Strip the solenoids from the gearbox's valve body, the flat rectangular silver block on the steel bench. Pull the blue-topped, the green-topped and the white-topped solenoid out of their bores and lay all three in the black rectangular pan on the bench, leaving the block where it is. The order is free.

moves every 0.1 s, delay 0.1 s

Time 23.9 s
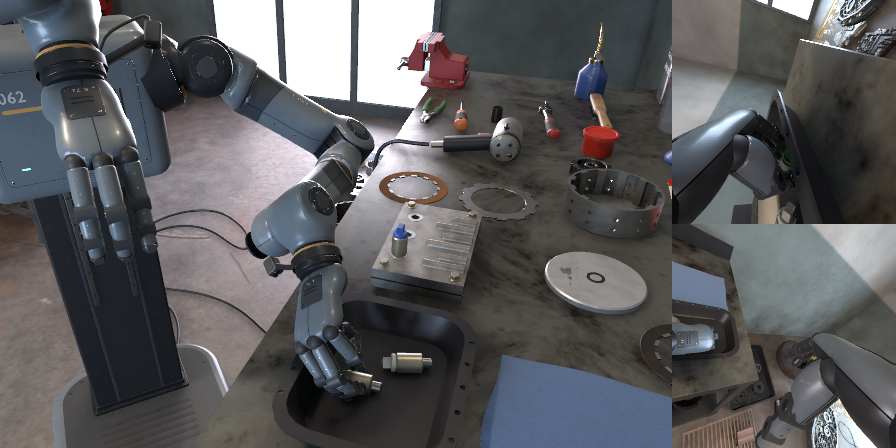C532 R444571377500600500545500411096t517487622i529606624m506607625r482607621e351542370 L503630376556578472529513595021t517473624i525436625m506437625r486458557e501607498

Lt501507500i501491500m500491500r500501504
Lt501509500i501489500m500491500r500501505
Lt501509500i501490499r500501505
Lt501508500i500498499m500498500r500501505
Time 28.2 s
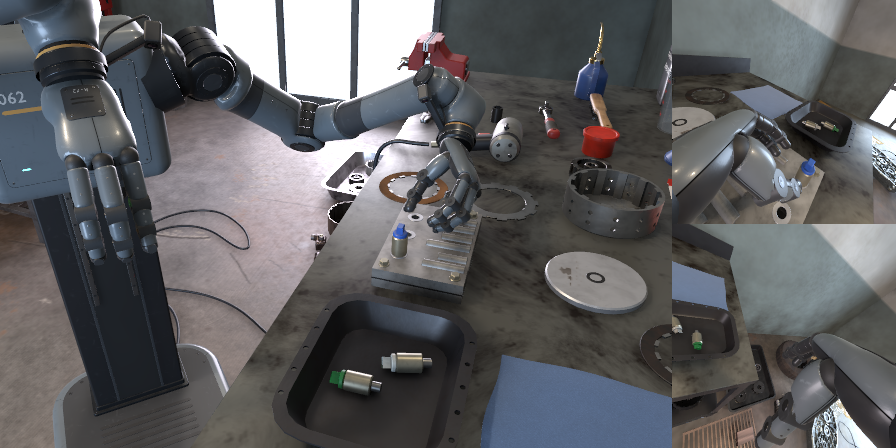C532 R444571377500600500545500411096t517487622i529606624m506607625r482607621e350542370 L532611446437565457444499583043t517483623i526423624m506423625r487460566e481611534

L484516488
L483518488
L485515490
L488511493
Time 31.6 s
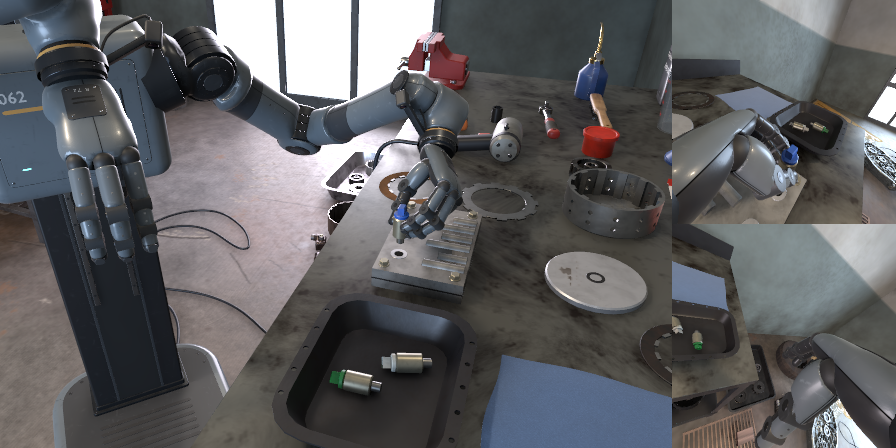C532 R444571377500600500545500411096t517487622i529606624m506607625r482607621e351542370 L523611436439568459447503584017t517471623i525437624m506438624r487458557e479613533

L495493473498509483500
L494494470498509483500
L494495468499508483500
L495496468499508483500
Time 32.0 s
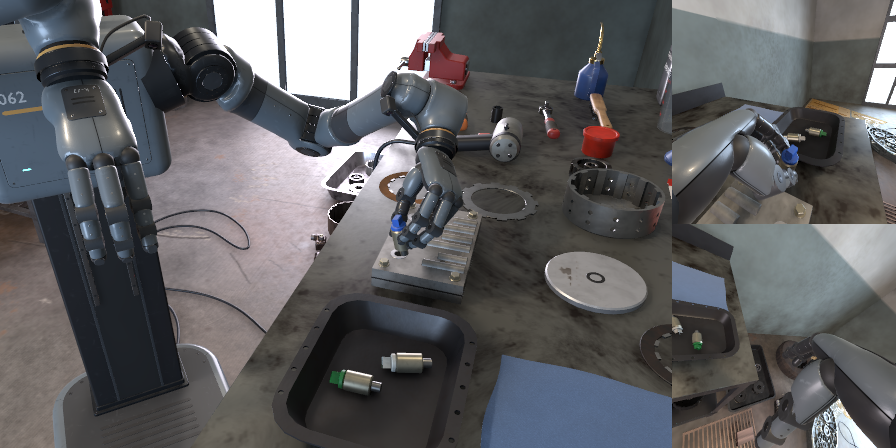C532 R444571377500600500545500411096t517487622i529606624m506607625r482607621e351542370 L522609424452581465461517591017t517471623i525437624m506438624r487458557e486611528

L494497468498508483500
L494498468498508483500
L494499468498508483500
L494499468498508484500
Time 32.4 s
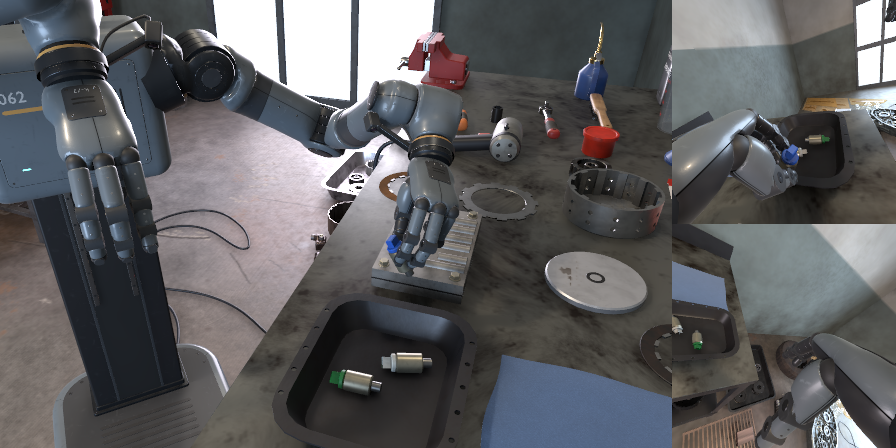C532 R444571377500600500545500411096t517487622i529606624m506607625r482607621e351542370 L520608410470590469479526594017t517471623i525437624m506438624r487458557e493608520

L494500468498509484500
L494502468498509483500
L494503468498508483500
L494504469498508483500
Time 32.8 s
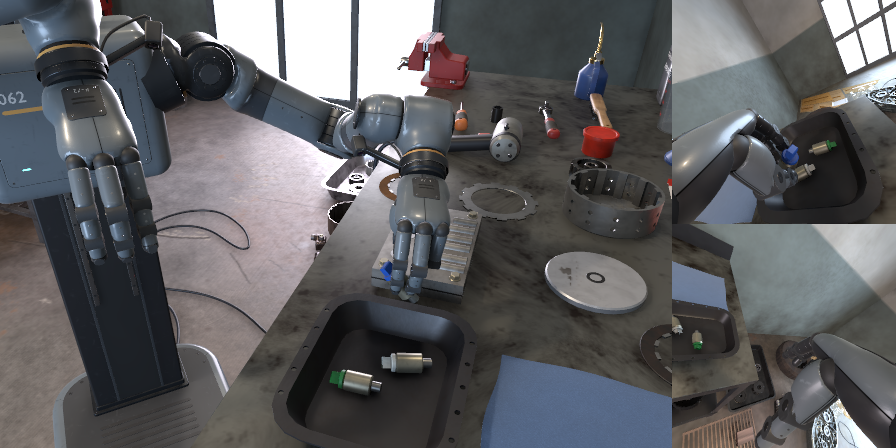C532 R444571377500600500545500411096t517487622i529606624m506607625r482607621e351542370 L519609396490595470499530595017t517471623i525437624m506438624r487458557e499605511

L494505469498508483500
L494507469498508483500
L494510470498509483500
L494512471498509483500
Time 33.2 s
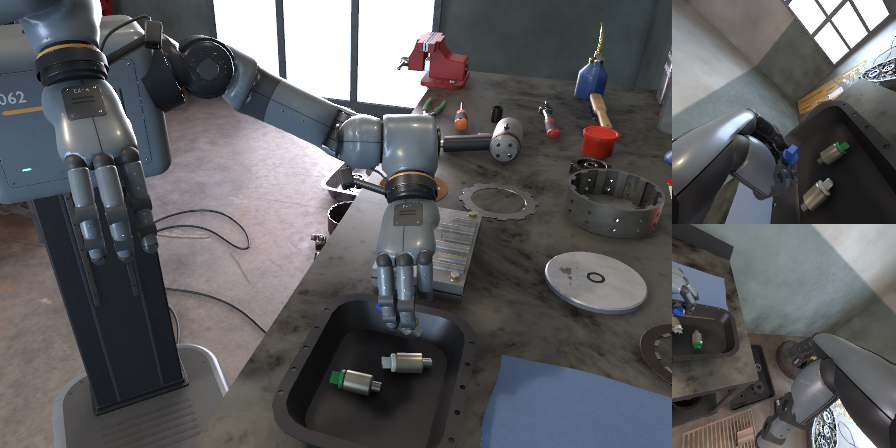C532 R444571377500600500545500411096t517487622i529606624m506607625r482607621e351542370 L517612380513594467522529593017t517471623i525437624m506438624r487458557e504603499

L494515473498508484500
L494519475498508484500
L495523479499509483500
L496525485499509483500
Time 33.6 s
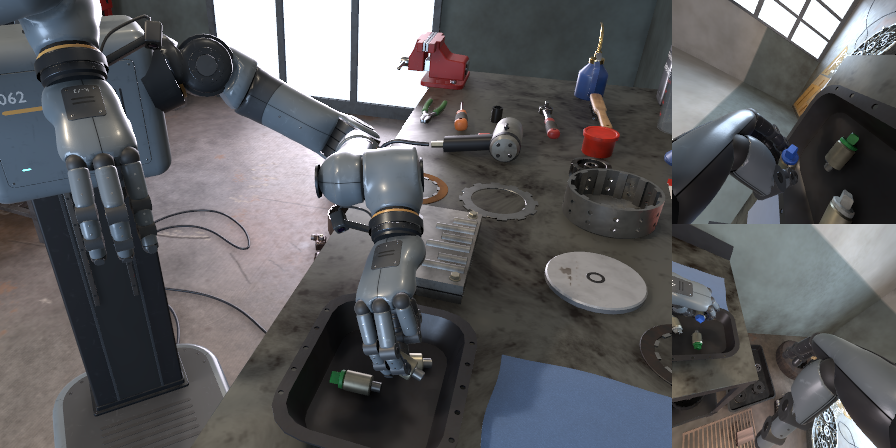C532 R444571377500600500545500411096t517487622i529606624m506607625r482607621e351542370 L516618370529589464538524589017t517471623i525437624m506438624r487458557e504604493

L497523492498508485500
L498521496498507488500
L499516499499504492500
L499511500
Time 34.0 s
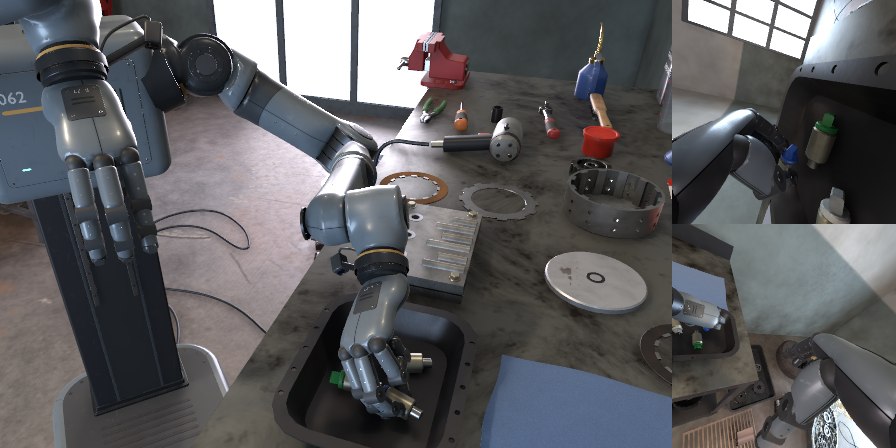C532 R444571377500600500545500411096t517487622i529606624m506607625r482607621e351542370 L515628365544579457554514583017t517471623i525437624m506439624r487458557e502606491

L499506500500500499500
hold
hold
hold
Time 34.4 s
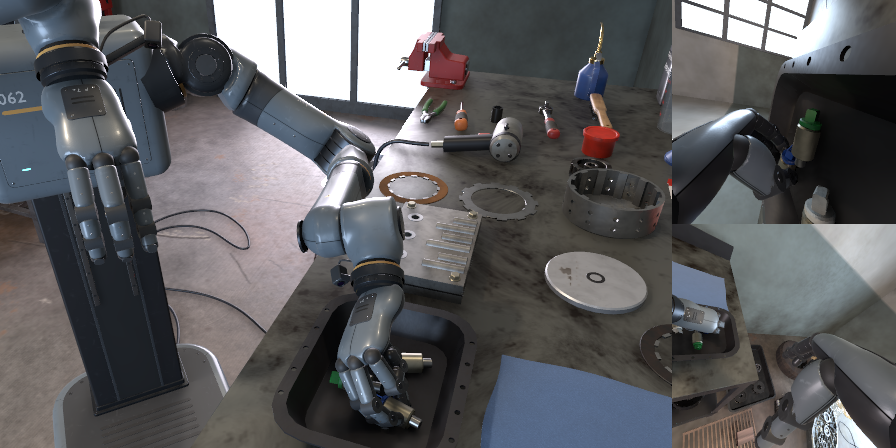C532 R444571377500600500545500411096t517487622i529606624m506607625r482607621e351542370 L515630365545578457555514583017t517471623i525437624m506438624r487458557e501607491

Lt502479493i499511496m500510496
Lt500499500i500501500m500501500
Lt500501500i500499500m500499500
Lt500501500i500498500m500498500
Lt501501500i500498500m500498500
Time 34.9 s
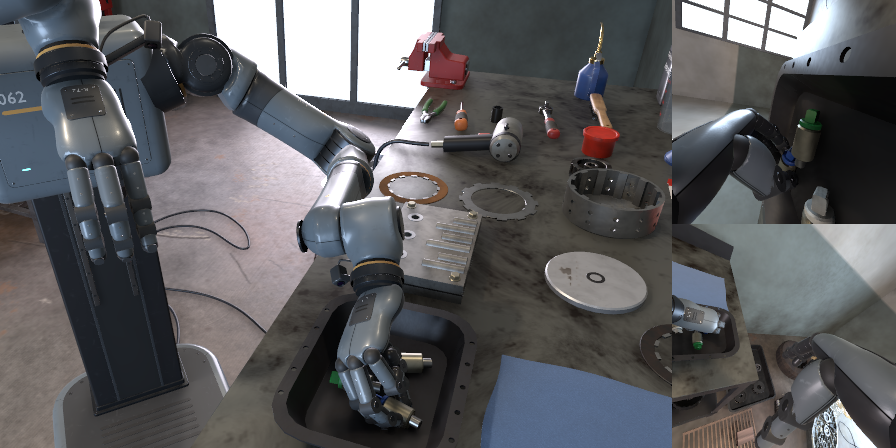C532 R444571377500600500545500411096t517487622i529606624m506607625r482607621e351542370 L515630365545578457555514582021t516474623i525436625m506436625r487458557e501607491

Lt501502500i500497500m500498500
Lt501508500i501491500m500491500r500501503
Li501489500r500501505
Lt501508500i501493500r500501505
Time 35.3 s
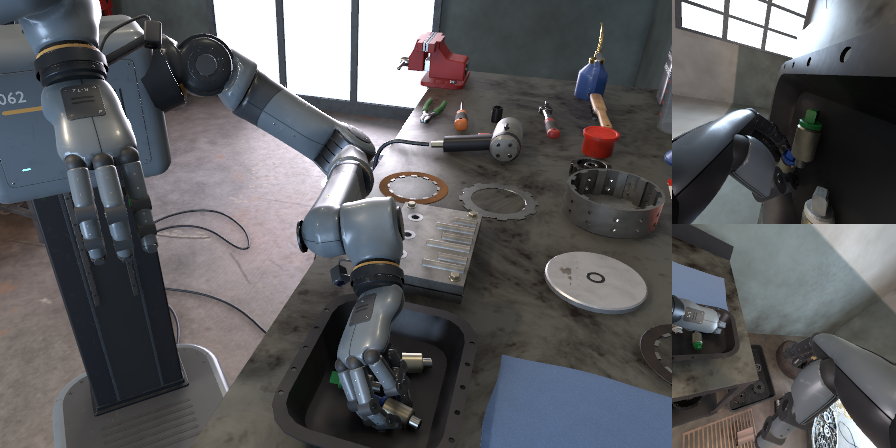C532 R444571377500600500545500411096t517487622i529606624m506607625r482607621e351542370 L515630365545578457555514582029t516476623i526430625m506431625r487459559e501607491

Lt501506500i500499500m500498500r500501506
Li500502500r500501505
Lt502503501
hold
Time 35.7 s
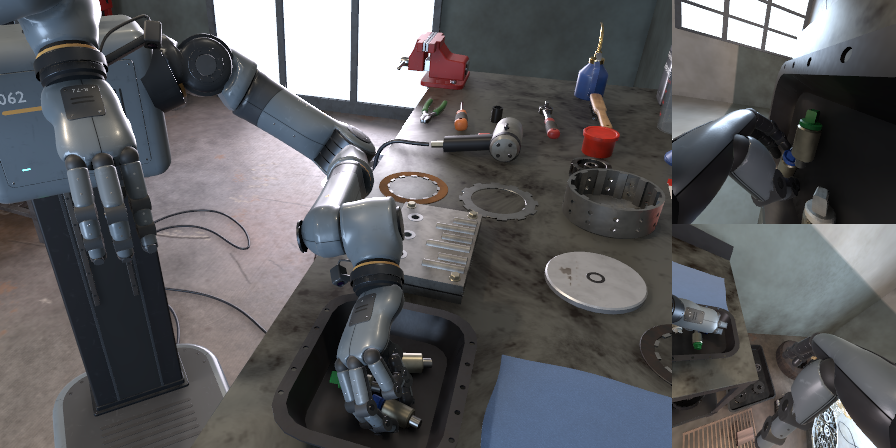C532 R444571377500600500545500411096t517487622i529606624m506607625r482607621e350542370 L515630364545578457555514582037t516481623i526427625m506427625r487460566e501607491

hold
L501494500500499501500t503509500i501494500m500493499
L501485500501497503500t503517500i501488500m500488500
L501471500502493505500t501515500i501486500m500486500
L500462500503490507500t499507500
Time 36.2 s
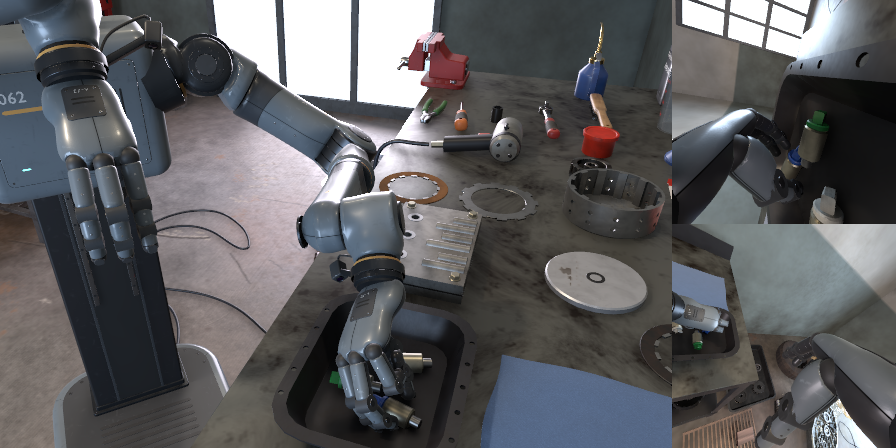C532 R444571377500600500545500411096t517487622i529606624m506607625r482607621e351542370 L515627365545579458553514584051t518488624i526422625m506421624r487460566e502606491

L501454500503488509500
L502451501504488509500t499498500
L502453502504488508500t499499500
L502459502504489508500
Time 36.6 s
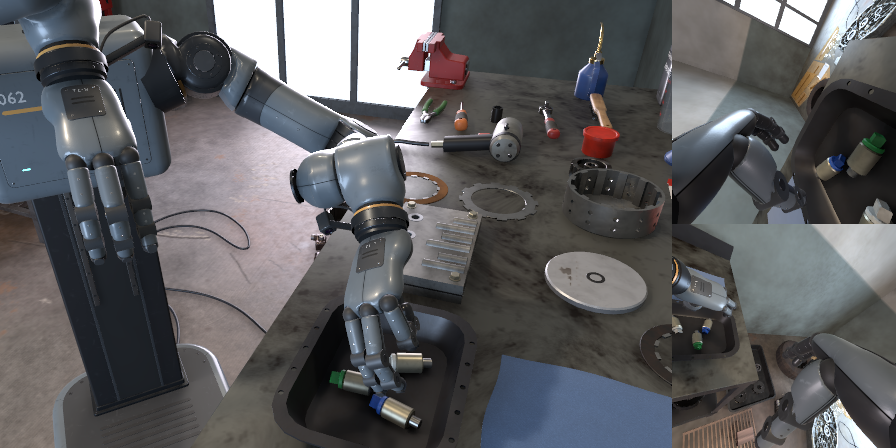C532 R444571377500600500545500411096t517487622i529606624m506607625r482607621e351542370 L515608365541586470536515592067t518495624i527412625m506412625r487460566e505601484

L502468502503490507500
L502477501502491506500
L501488501
L501496500501499501500
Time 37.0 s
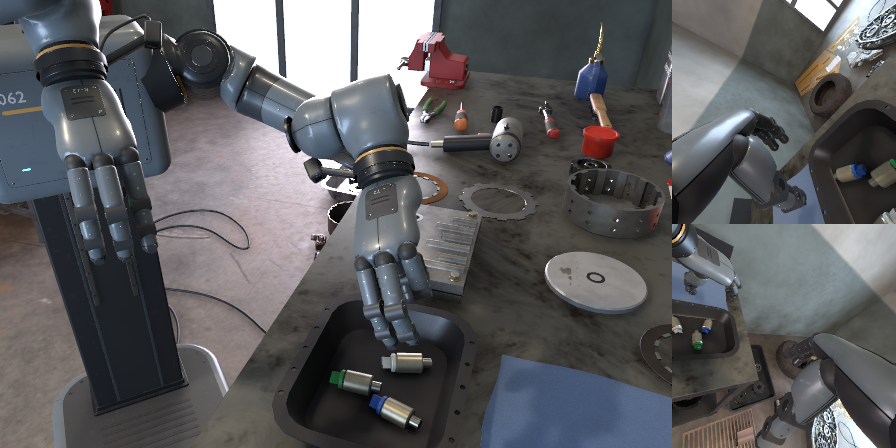C532 R444571377500600500545500411096t517487622i529606624m506607625r482607621e351542370 L516594366535591480520514597066t517495624i527412625m506412625r487460566e507595477

hold
L500500500
hold
hold
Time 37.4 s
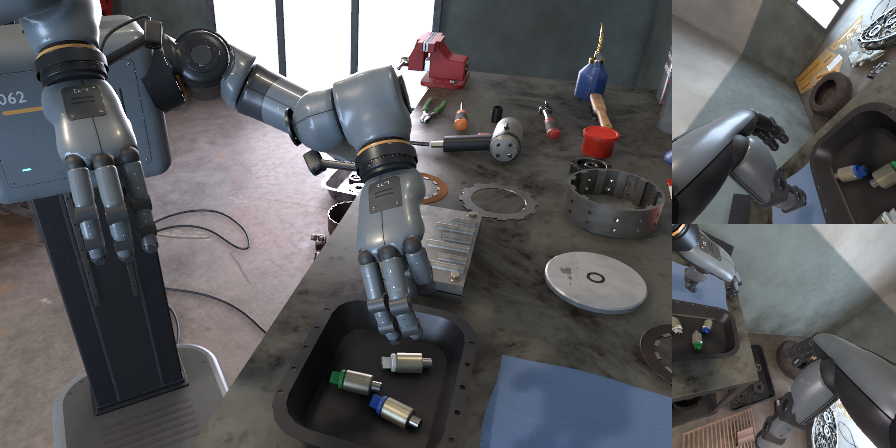C532 R444571377500600500545500411096t517487622i529606624m506607625r482607621e351542370 L516593366534592481519513597066t517495624i527412625m506412625r487460566e507594476

hold
hold
hold
hold
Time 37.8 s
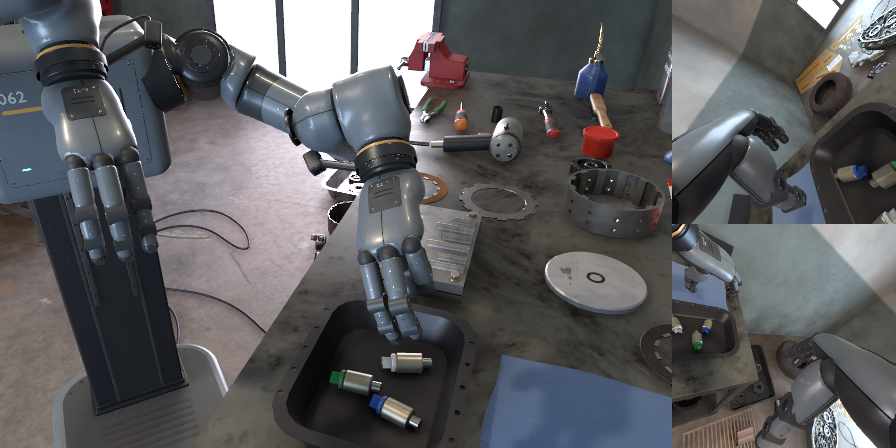C532 R444571377500600500545500411096t517487622i529606624m506607625r482607621e351542370 L516593366534592481519513597066t517495624i527412625m506412625r487460566e507594477

hold
hold
hold
hold
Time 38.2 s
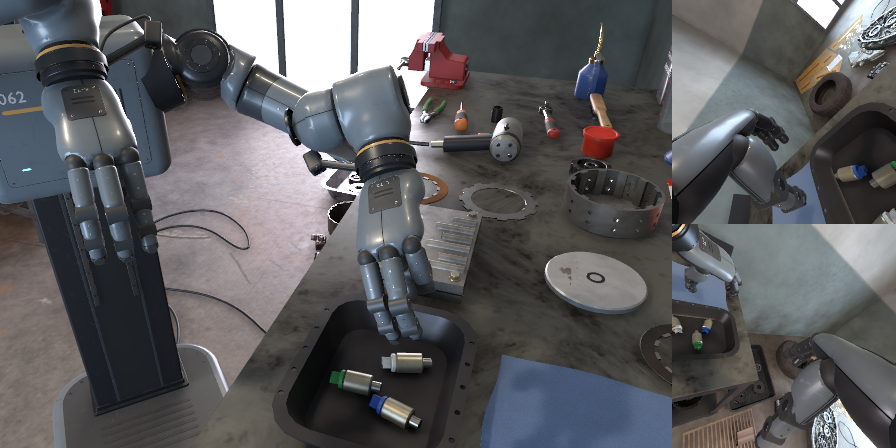C532 R444571377500600500545500411096t517487622i529606624m506607625r482607621e351542370 L516593366534592481519513597066t517495624i527412625m506412625r487460566e507594477

done
